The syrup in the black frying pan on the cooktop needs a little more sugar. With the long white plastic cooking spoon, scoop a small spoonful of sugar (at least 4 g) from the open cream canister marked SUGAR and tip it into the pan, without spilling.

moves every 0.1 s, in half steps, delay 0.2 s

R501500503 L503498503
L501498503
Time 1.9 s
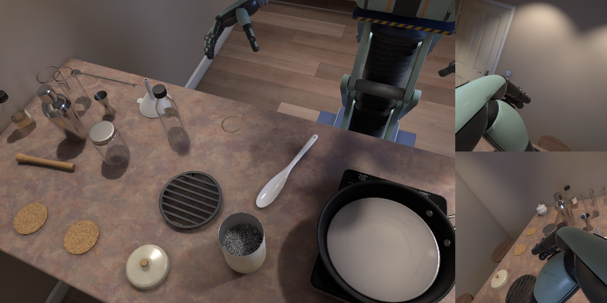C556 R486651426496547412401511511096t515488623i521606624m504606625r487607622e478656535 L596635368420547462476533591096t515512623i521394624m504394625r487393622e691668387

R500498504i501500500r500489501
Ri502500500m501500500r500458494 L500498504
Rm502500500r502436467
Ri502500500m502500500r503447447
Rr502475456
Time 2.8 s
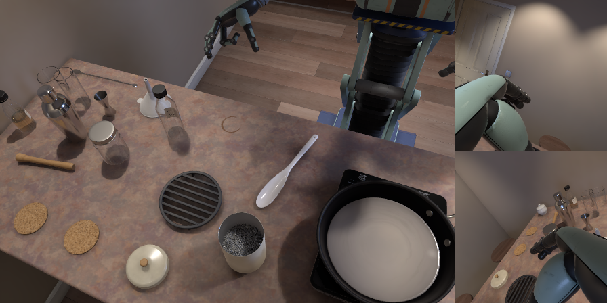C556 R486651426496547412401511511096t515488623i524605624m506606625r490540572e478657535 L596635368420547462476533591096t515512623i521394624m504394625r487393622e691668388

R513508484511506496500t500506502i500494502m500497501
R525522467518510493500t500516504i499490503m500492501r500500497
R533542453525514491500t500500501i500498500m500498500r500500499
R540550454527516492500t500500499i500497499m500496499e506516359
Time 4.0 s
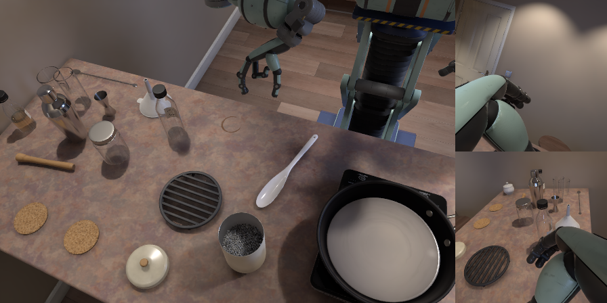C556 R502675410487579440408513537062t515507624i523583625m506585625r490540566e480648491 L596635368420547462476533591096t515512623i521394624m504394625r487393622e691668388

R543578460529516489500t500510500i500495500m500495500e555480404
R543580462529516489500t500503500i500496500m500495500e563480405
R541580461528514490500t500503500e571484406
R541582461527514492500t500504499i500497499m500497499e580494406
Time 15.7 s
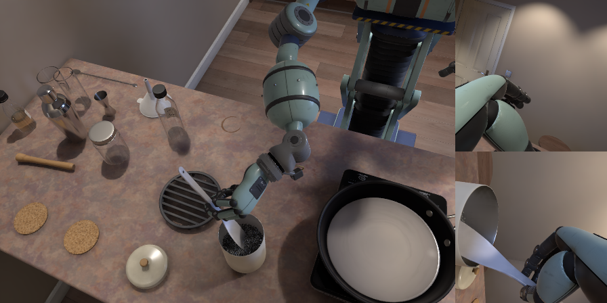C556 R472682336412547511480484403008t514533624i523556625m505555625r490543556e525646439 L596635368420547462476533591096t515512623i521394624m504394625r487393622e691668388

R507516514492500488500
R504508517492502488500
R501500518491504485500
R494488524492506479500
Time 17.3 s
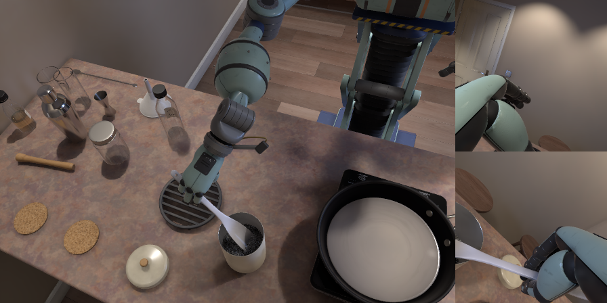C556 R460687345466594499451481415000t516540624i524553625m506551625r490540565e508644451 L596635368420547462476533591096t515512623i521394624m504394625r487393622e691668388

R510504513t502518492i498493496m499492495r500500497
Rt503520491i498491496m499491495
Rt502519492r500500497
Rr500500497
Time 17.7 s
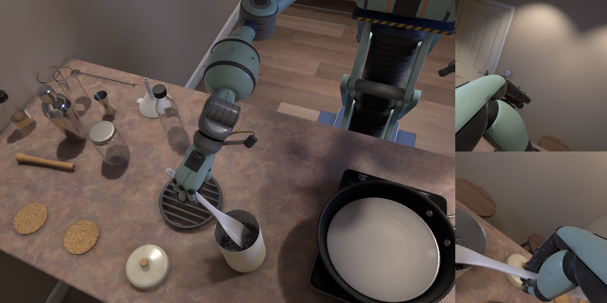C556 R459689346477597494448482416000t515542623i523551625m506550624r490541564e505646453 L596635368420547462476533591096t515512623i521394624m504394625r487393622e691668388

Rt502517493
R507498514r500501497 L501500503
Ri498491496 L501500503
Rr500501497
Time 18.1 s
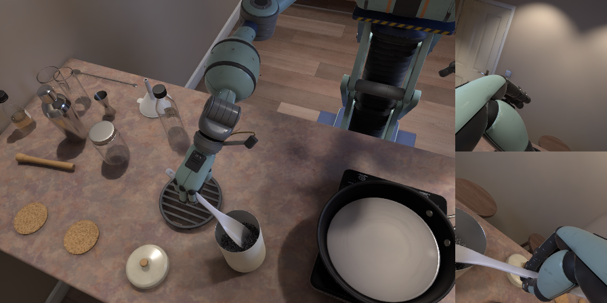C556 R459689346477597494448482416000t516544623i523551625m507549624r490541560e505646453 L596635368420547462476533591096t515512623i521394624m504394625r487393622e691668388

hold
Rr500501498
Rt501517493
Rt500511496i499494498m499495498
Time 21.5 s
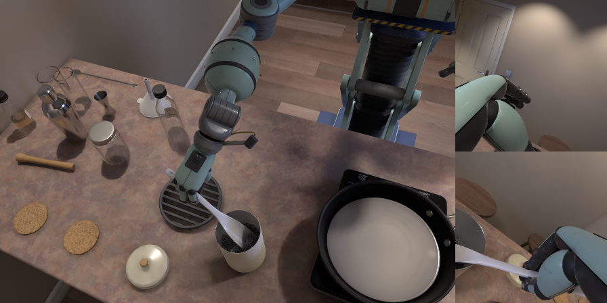C556 R459689346476597494448482416000t516544623i524552625m505547624r490543556e505646453 L596635368420547462476533591096t515512623i521394624m504394625r487393622e691668388

Rt500514494i497490496m502495497
Rt500516493i497488495m501494496
hold
hold
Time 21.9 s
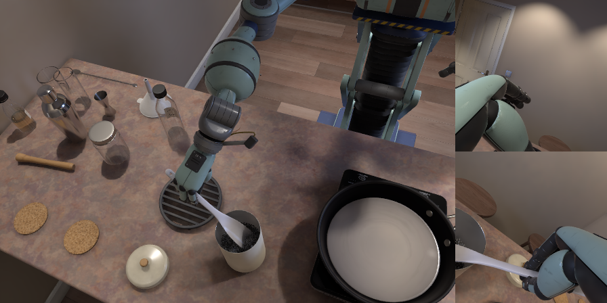C556 R459689346476597494448482416000t517545623i524552626m506545623r490543556e505646453 L596635368420547462476533591096t515512623i521394624m504394625r487393622e691668388

Ri495489495m499495497
hold
hold
Rt498516493i497488495
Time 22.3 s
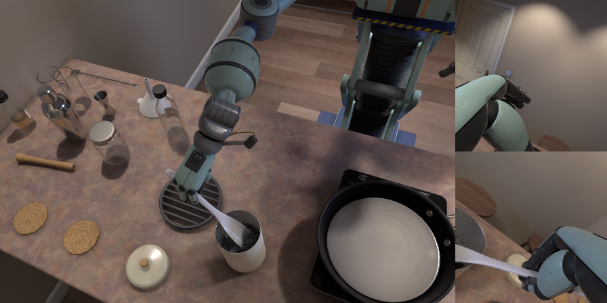C556 R459689346476597494448482416000t517545623i525552625m506545623r490543556e505646453 L596635368420547462476533591096t515512623i521394624m504394625r487393622e691668388

hold
hold
hold
hold
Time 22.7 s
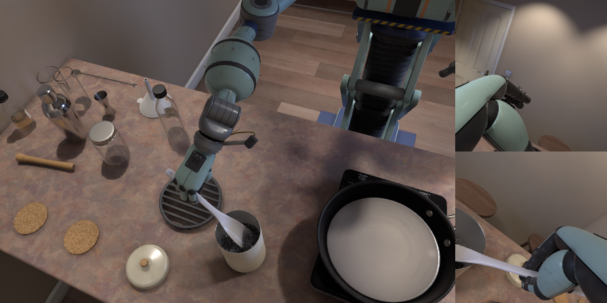C556 R459689346476597494448482416000t517545623i525552625m507545623r490543556e505646453 L596635368420547462476533591096t515512623i521394624m504394625r487393622e691668388

hold
hold
hold
hold
Rt497516493
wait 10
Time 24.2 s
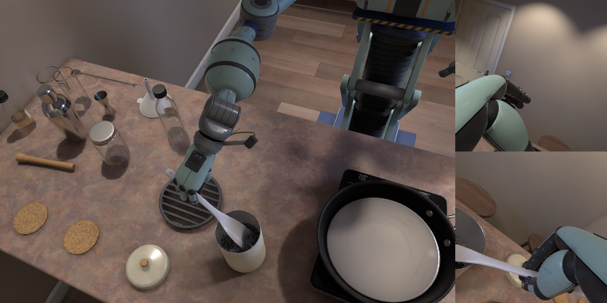C556 R459689346476597494448482416000t517545623i525552625m507545623r490543556e505646453 L596635368420547462476533591096t515512623i521394624m504394625r487393622e691668388

hold
hold
hold
hold
hold
hold
hold
hold
hold
Rt497515493
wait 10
Rt496515494
hold
hold
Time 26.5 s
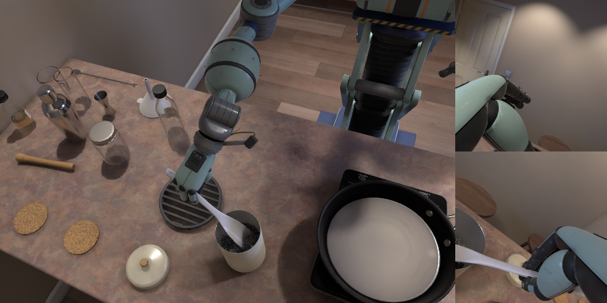C556 R459689346476597494448482416000t517544623i525552625m507545623r490543556e505646453 L596635368420547462476533591096t515512623i521394624m504394625r487393622e691668388

hold
hold
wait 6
R510498511499498502500
R514496508500498504500
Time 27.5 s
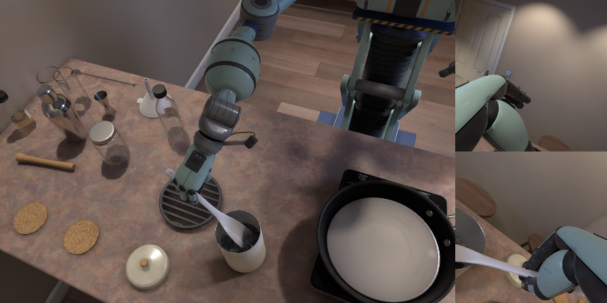C556 R459689346476597494448482416000t517544623i525552625m507545623r490543556e505646453 L596635368420547462476533591096t515512623i521394624m504394625r487393622e691668388

R517494505501498507500
R520494504501496509500
R515490506499496506500
R509488508498496504500
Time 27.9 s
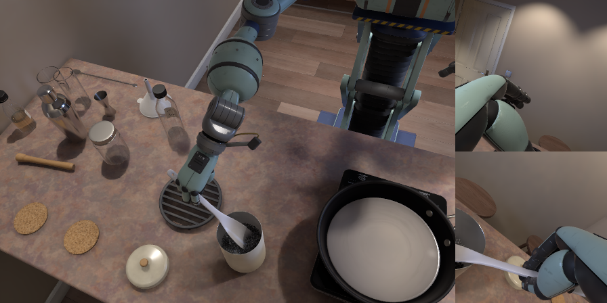C556 R460688345473596495450481416000t517544623i525552625m507545623r490543556e505645452 L596635368420547462476533591096t515512623i521394624m504394625r487393622e691668388

R506484511t495512495i496490496m499497498
R505480513497498503500t495509497i497492497m499498499
R504478515496498500500
R502482516494496499500i498491497
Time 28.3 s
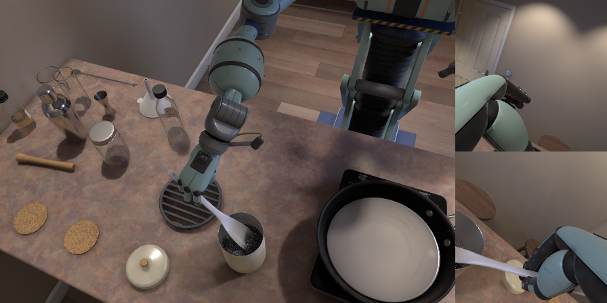C556 R460686344470595494453479414000t517544623i524552625m506545623r490543556e505644452 L596635368420547463476533591096t515512623i521394624m504394625r487393622e691668388

R500488515494496498500t495510495i497490496m500497498
R496492514493498497500t496512495i497489496m499496498
R498492514493498497500t496514494i496488495m499495497
R501494513494498498500t496515493i496488495
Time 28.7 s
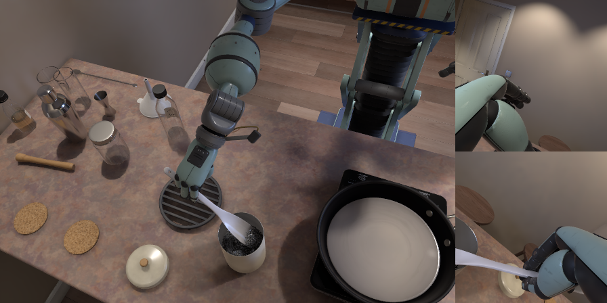C556 R459683345470595489454476414000t516544623i524552626m506545623r490543556e503643455 L596635368420547462476533591096t515512623i521394624m504394625r487393622e691668388

R503494512m500495497
hold
Rt498514494i497487494
hold
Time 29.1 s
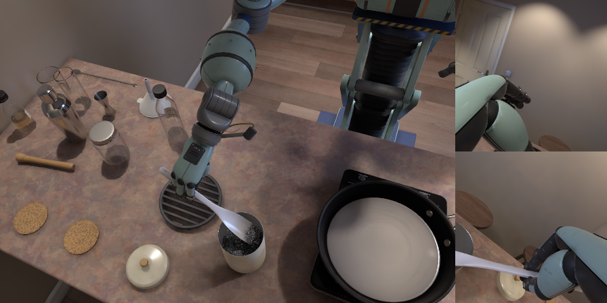C556 R458683345472595486455474415000t515545623i523552626m505544623r490543556e501643457 L596635368420547462476533591096t515512623i521394624m504394625r487393622e691668388

hold
Rt497514494
hold
hold
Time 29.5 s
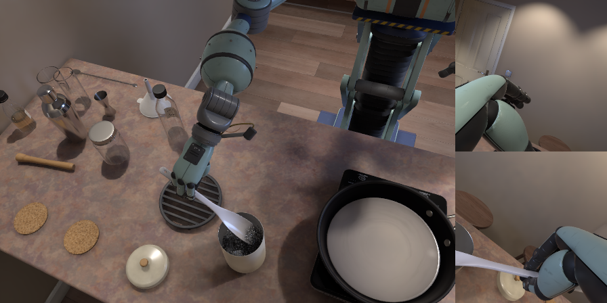C556 R458683345472595486455474415000t515545623i523552625m505544623r490543556e501643457 L596635368420547462476533591096t515512623i521394624m504394625r487393622e691668388

hold
hold
hold
hold
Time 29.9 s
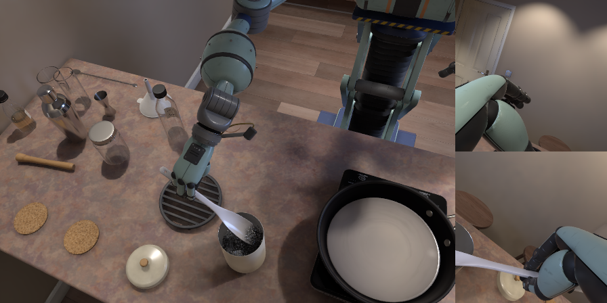C556 R458683345472595486455474415000t515545623i523552625m505544623r490543556e501643457 L596635368420547462476533591096t515512623i521394624m504394625r487393622e691668388

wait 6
Rt497513495
hold
hold
hold
Rt496514494
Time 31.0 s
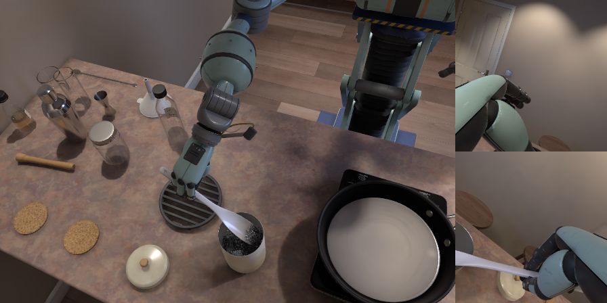C556 R458683345472595486455474415000t515545623i523552625m505544623r490543556e501643457 L596635368420547462476533591096t515512623i521394624m504394625r487393622e691668388

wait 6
Rt496513494
hold
hold
hold
hold
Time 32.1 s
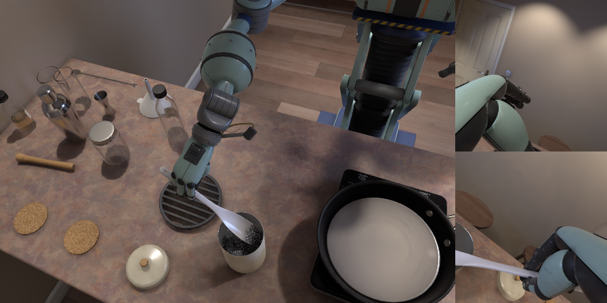C556 R458683345472595486455474415000t515545623i523552625m505544623r490543556e501643457 L596635368420547462476533591096t515512623i521394624m504394625r487393622e691668388

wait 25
R501498513494498498500
R495500515489498495500
R489502519486498492500
R489504521482498490500
R487508520481500489500
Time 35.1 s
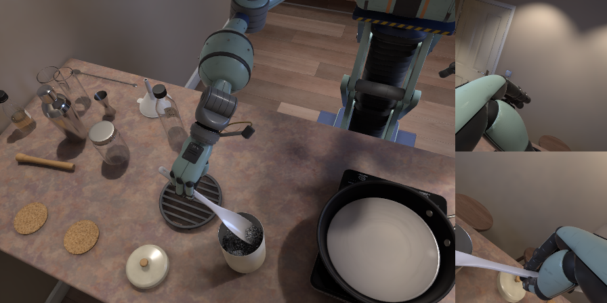C556 R457683346474595483455472415000t515545623i523551625m505544623r490543556e498644459 L596635368420547463476533591096t515512623i521394624m504394625r487393622e691668388

R488512519482500486500
R489512519483500484500
R491514520483502484500
R492514518481502483500t497508497i498491496m500498499
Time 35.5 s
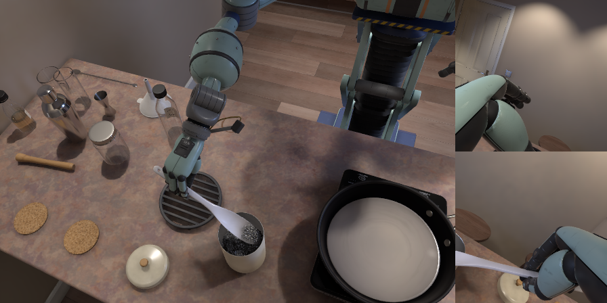C556 R454685347482594470453465419000t515545623i523551625m505544623r490543556e493647466 L596635368420547463476533591096t515512623i521394624m504394625r487393622e691668388

R495516517482502481500
R497516518485502480500
R497516516485502480500
R499516517485504480500
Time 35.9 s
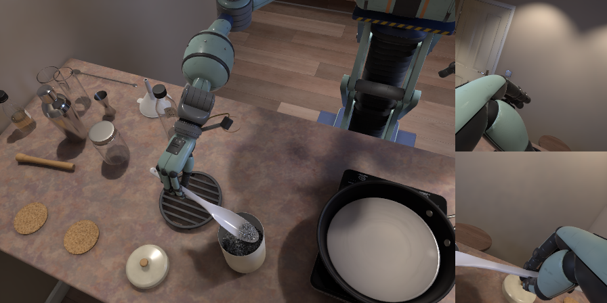C556 R451688349493591459447462424000t515545623i524551625m505544623r490543556e489652471 L596635368420547463476533591096t515512623i521394624m504394625r487393622e691668388

R501514518485504480500
R504508517486504481500
R506506516487504484500
R507504514488504486500
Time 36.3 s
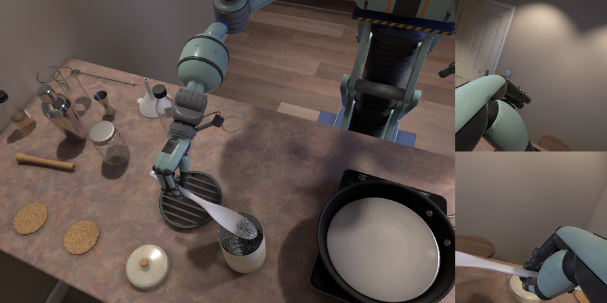C556 R449692351505586449440462430000t515544623i524551625m505544623r490543556e487656475 L596635368420547463476533591096t515512623i521394624m504394625r487393622e691668388

R508502512491504490500
R509498510496502494500
hold
hold
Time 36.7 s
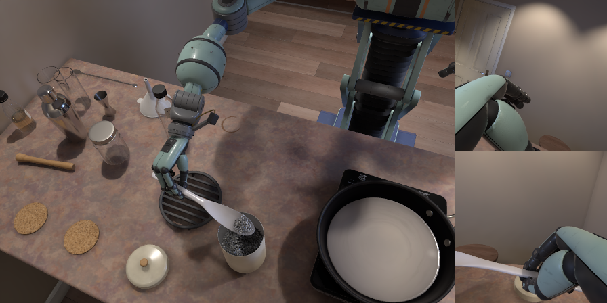C556 R449693352513581442434463434000t515544623i524551625m505544623r490543556e485659477 L596635368420547462476533591096t515512623i521394624m504394625r487393622e691668388

hold
hold
R517494507
R524490506
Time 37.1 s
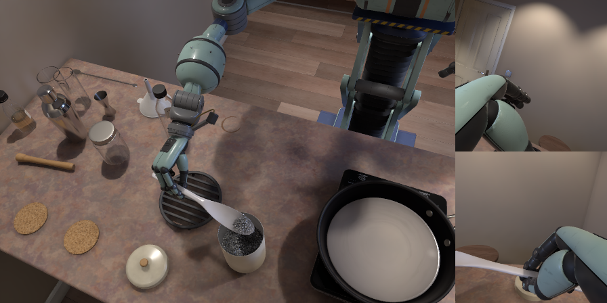C556 R449694352513580442434464434000t515544623i524551625m505544623r490543556e485659477 L596635368420547462476533591096t515512623i521394624m504394625r487393622e691668388

R533488505499498502500
R540490504
R546492500500498500500
R551492498500496500500
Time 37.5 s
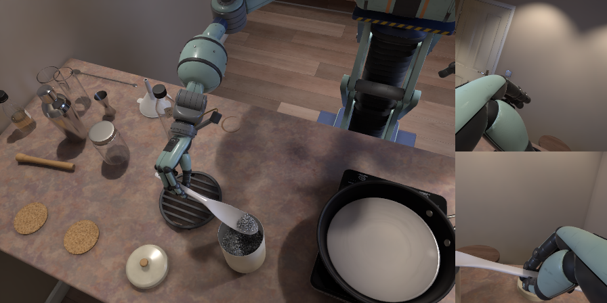C556 R452693352513580442434463434000t515544623i524551625m505544623r490543556e485658478 L596635368420547463476533591096t515512623i521394624m504394625r487393622e691668388

R557492499502496501500
R559492499501496503500
R563492496499494502500
R564494497500494500500
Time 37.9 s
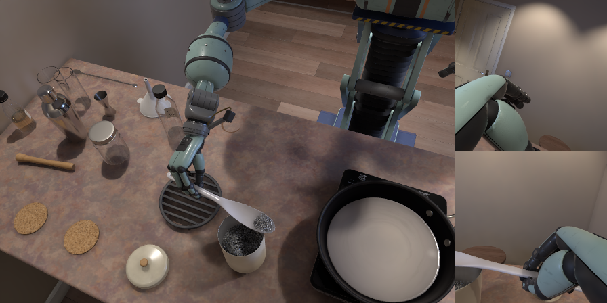C556 R461691350514581443436463433000t515544623i524551625m505544623r490543556e484658479 L596635368420547463476533591096t515512623i521394624m504394625r487393622e691668388

R567494496502496501500
R568494494502496501500
R569494493499494502500
R567496492499494502500
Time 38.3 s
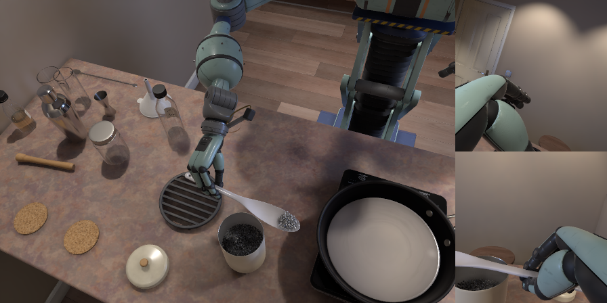C556 R473690349515581443439463430000t515544623i524551625m505544623r490543556e485658479 L596635368420547462476533591096t515512623i521394624m504394625r487393622e691668388

R566498494500494500500
R566500494500494500500
R565506495501494503500
R563510495501494503500
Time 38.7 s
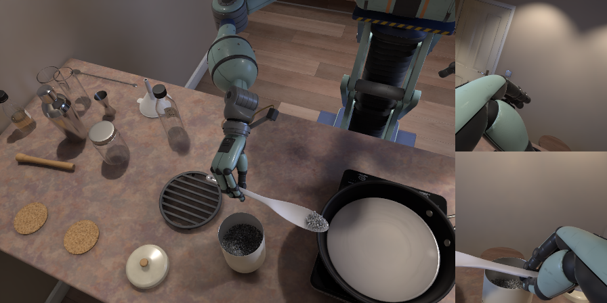C556 R487689346516581444442462428000t515544623i524551625m505544623r490543556e486659476 L596635368420547462476533591096t515512623i521394624m504394625r487393622e691668388

R556510496501496503500
R551506494503494503500
R533486490510494513500
R518466488515492522500
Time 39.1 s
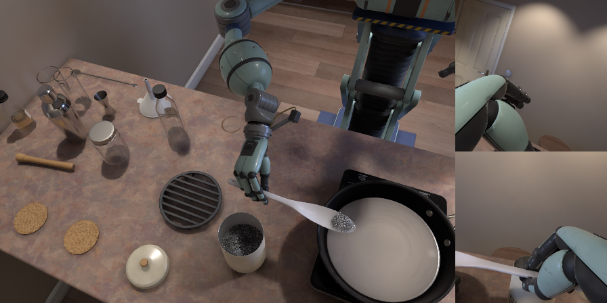C556 R500691344517582445446461426000t515544623i524551625m505544623r490543556e488660473 L596635368420547462476533591096t515512623i521394624m504394625r487393622e691668388

R514454487518492525500t497509496i497490496
R517456486519492526500t497508497i497491497
R520454485519492528500t497509496i497490496
R522456484519492528500t497508497i498490496
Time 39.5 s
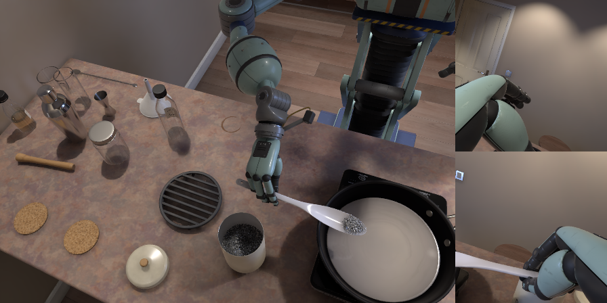C556 R505686341508588454455462419000t515544623i524551625m505544623r490543556e491653467 L596635368420547462476533591096t515512623i521394624m504394625r487393622e691668388

R525458482517494527500i498490496
R528458481516494529500
R532460481516494529500
R536460483515494530500
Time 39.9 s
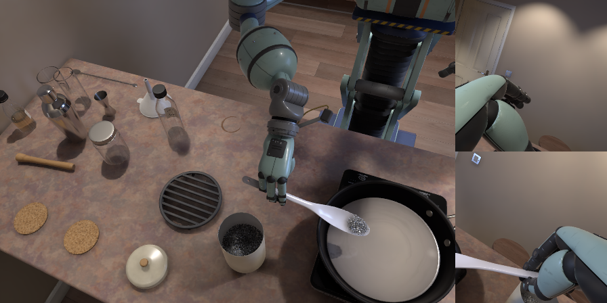C556 R508677337492594466467465412000t515544623i525551625m505544623r490543556e499643459 L596635368420547462476533591096t515512623i521394624m504394625r487393622e691668388

R538464484513494530500t497511496i497490496m500497498
R540466483513496530500t497509497i497491496m500498499
R542470483513496530500
R546472485511496531500t497509496
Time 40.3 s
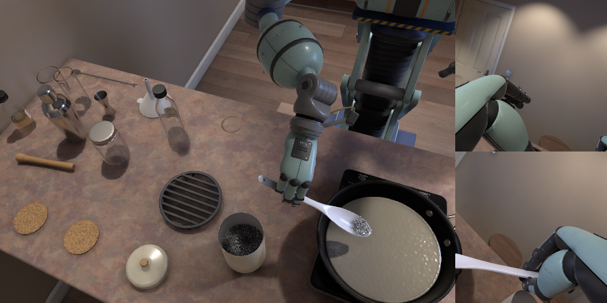C556 R514669332472593476479469407000t516544623i524551625m505544623r490543556e511636450 L596635368420547462476533591096t515512623i521394624m504394625r487393622e691668388

R547474488510496533500
R548476490509496530500
R543480492507496525500t497506498i498492497m500500499
R534486497504498521500t498504499i498494498m500501500
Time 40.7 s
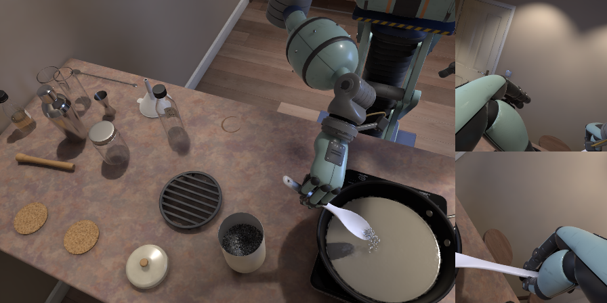C556 R522664328452586483488474404000t516545623i524551625m505544623r490543556e525631442 L596635368420547462476533591096t515512623i521394624m504394625r487393622e691668388

R519494502503498512500
hold
R499500508500500500500i498492497
hold
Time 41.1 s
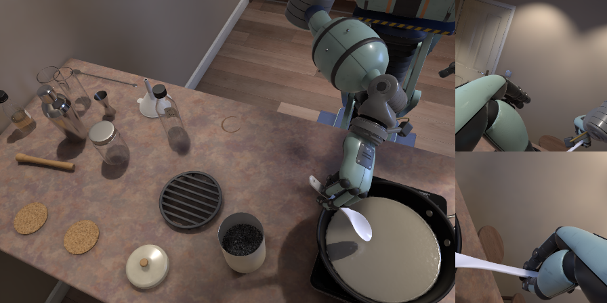C556 R529660326440578485494476403000t516544623i524552626m505545623r490543556e534630439 L596635368420547462476533591096t515512623i521394624m504394625r487393622e691668388

R503498508t498506498i497491497m500499500
Rt498504498i497492497
R502498510t498507497i497491496m500498499
R500494520499502493500t498504499i498492497m501500500
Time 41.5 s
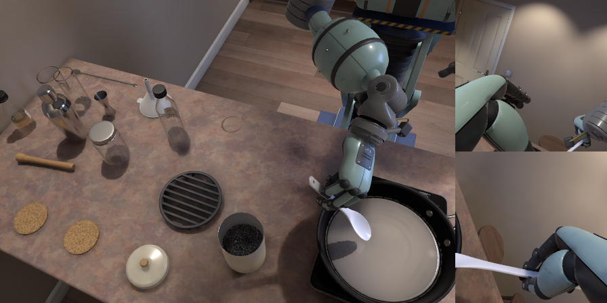C556 R528660326440578485494476403000t516544623i525552626m505545623r490543556e534630439 L596635368420547463476533591096t515512623i521394624m504394625r487393622e691668388

R497492532496506483500
R496500544496512474500
R497512553496516470500t497505498
R499516554494518469500t497506498
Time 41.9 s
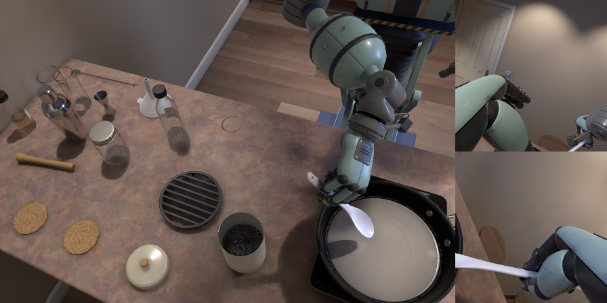C556 R529660328444581485490476403000t516544624i524552626m506545623r490543556e531629441 L596635368420547463476533591096t515512623i521394624m504394625r487393622e691668388

R499520554493520471500t497508497i497490496m499498499
R499524554492524473500t497510496m499497498
R497526553491526475500t498512495i497488495
R498524551491526476500t499514494i496488495m500496497
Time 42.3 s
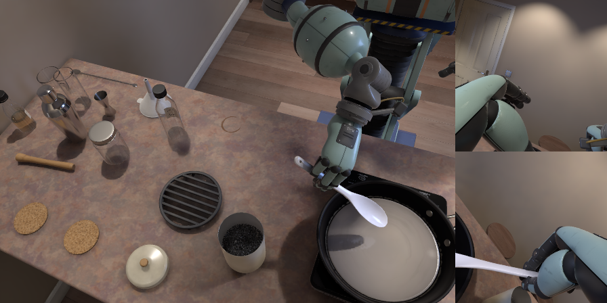C556 R528664339461591487473475407000t516544624i524552626m506545623r490543556e519628447 L596635368420547463476533591096t515512623i521394624m504394625r487393622e691668388

R498524549490528478500t499515493i496487494m500495497
R499524548489530480500e481532503
R499524548490530483500t498512495i497488495m499496498
R500524546489530484500t497514494i496488495m499495497
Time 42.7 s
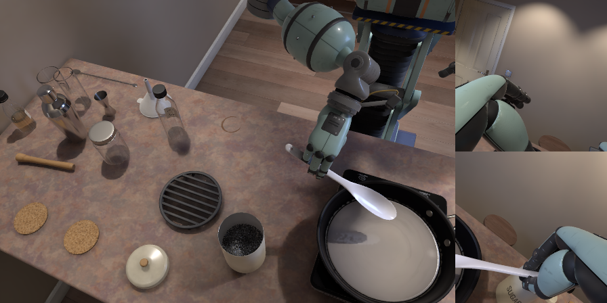C556 R528669349475596486451475416000t516545623i524552626m506544623r490543556e511630452 L596635368420547463476533591096t515512623i521394624m504394625r487393622e691668388

R500522546489532484500t498515494
R501522544490532487500t497509497i496491496m499498499
R501520542490534489500
R502522540489534491500i496490496
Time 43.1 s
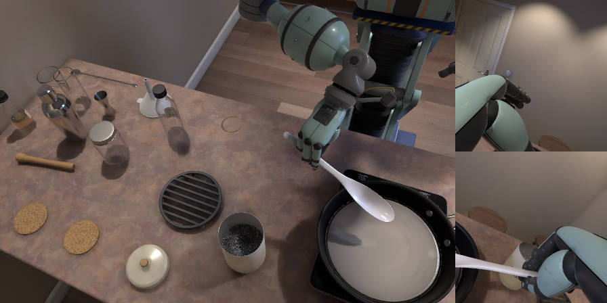C556 R528675358484597482430476432000t517545623i525551625m507544622r490543556e506634455 L596635368420547463476533591096t515512623i521394624m504394625r487393622e691668388

R502522540489534491500t498510496
R502520540490534493500t498509497
R501518538492534494500t498511495i496488495m500497498
R501518538491534496500t498510496e513512484
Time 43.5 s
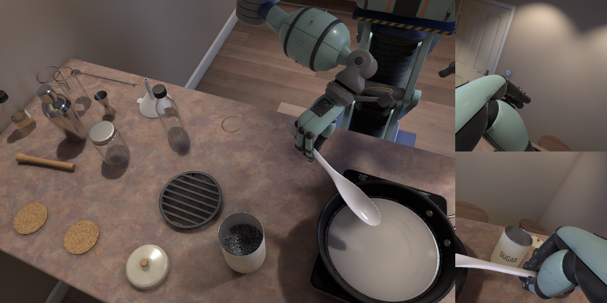C556 R528680366487597478414477454000t516545623i524552626m505544623r490543556e504636456 L596635368420547463476533591096t515512623i521394624m504394625r487393622e691668388

R504518537491536496500t498509497i497489496m500498499e518498484
R504516537490536498500t498509496i497488495e523490482
R505516535492536499500t499512495i497487494m500497498e522490484
R503516534492536499500t498510496i496489495m500498499e526492481
